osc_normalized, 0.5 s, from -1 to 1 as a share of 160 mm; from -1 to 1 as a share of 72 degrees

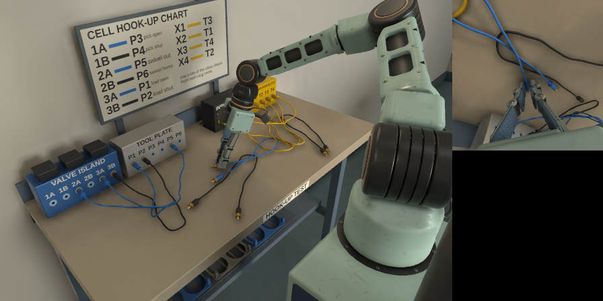R 552 -118 23, 16 30 -94, -88 47 0, 13. Base. Camera -83 446 620, 61 -56 -55, -69 -72 -4

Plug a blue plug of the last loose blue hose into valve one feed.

[0.004, 0.225, 0.477, 0.000, -0.003, -0.034, 1.00, 0.000, 0.000, 0.000]
